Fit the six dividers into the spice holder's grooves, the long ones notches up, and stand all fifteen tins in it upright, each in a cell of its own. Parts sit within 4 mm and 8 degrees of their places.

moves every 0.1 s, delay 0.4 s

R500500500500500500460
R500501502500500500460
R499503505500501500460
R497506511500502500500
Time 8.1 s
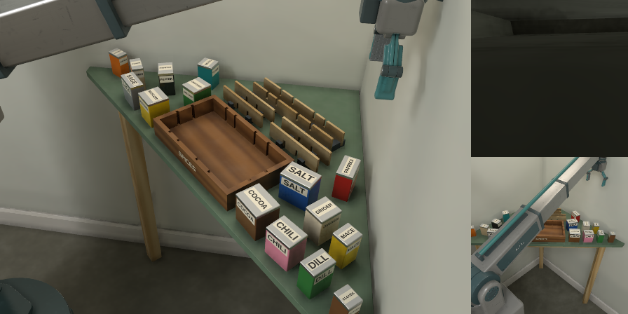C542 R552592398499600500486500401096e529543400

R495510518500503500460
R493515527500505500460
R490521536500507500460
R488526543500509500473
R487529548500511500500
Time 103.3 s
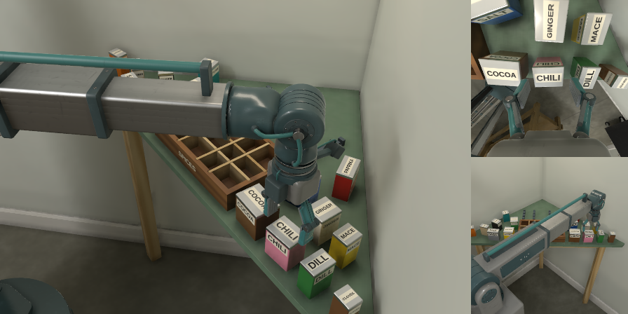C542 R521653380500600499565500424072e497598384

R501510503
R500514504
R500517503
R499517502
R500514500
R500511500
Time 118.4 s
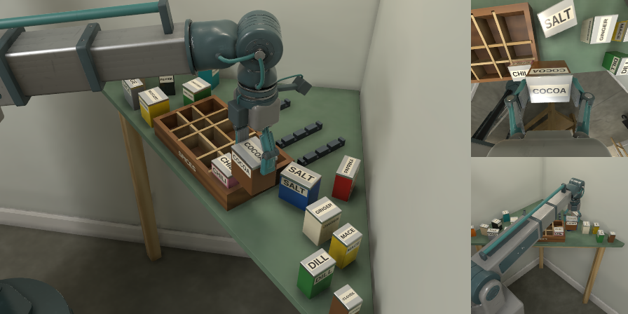C542 R506639413500600500555500416069e482585412

R487501563501498500500
R487501562501498500500
R488501560500498500500
R490501554500498500500
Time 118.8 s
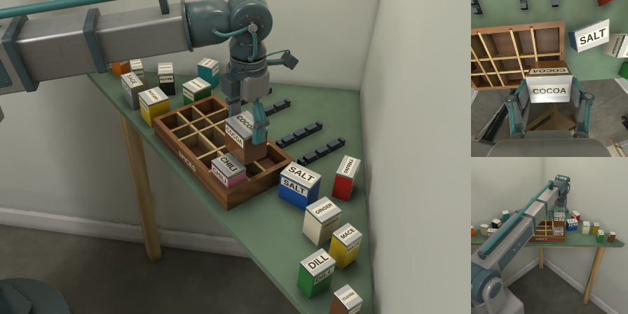C542 R503639431500600499556499417069e479585425

R493502546
R496507532
R497514519
R499520508
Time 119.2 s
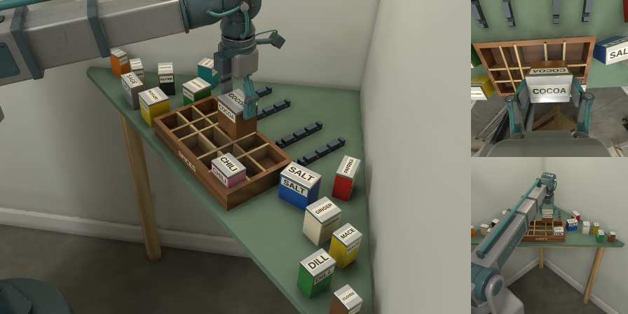C542 R499639450500600499558499418069e476585443

R500522502
R501519500
R500514500
R500508500
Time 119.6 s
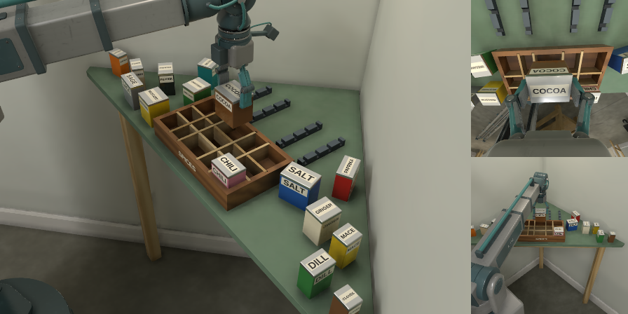C542 R498642461500600499559500419069e474587453

hold
hold
hold
hold
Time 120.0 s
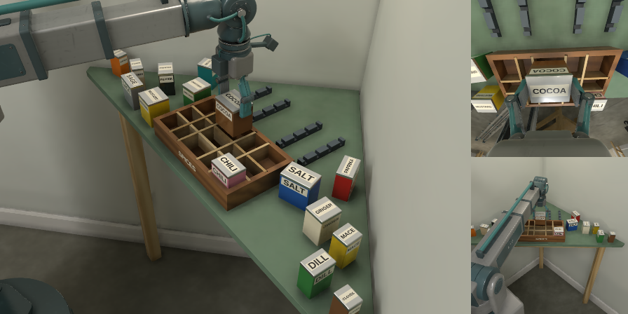C542 R498648461500600499559500419069e474593454

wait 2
R500500500
R501501501
R502502501
R502502501
R501503500
R500503500
R500504500
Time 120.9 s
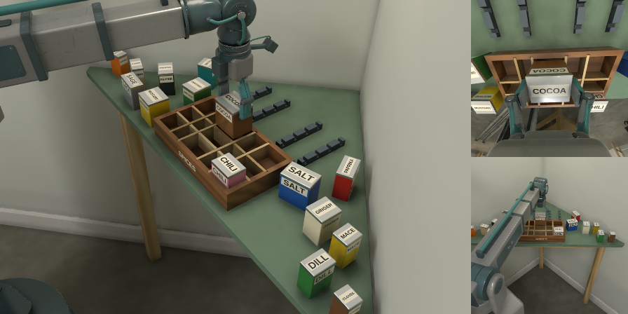C542 R498649461500600500559500419069e474594454

R500503500
R500502500
R500501500
hold
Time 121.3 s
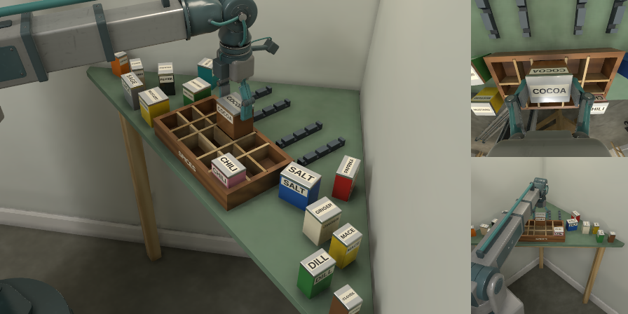C542 R498650461500600500559500419069e475595454

hold
hold
hold
hold
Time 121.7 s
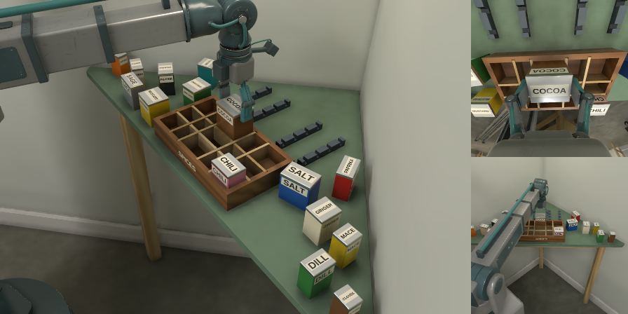C542 R498651461500600499559500419069e475595454

R500503500
R500507500
R499512500
R499516500
R499518499
R500517499
R500513500
R501509500
